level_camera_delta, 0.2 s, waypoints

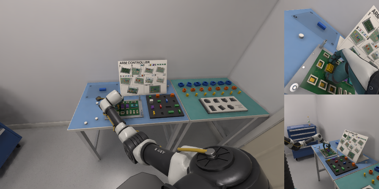R -172 647 570, -1 100 2, -9 -2 100, 38, tips 15 20 124, 23 73 125, 6 73 125, -10 40 63, -21 39 58. Base. Head -36 40. Camera 687, 2 68 74, 100 -3 0

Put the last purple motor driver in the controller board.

R500500500500500500499t500500500i500501500m500500500r500500502l501500502 B500500500
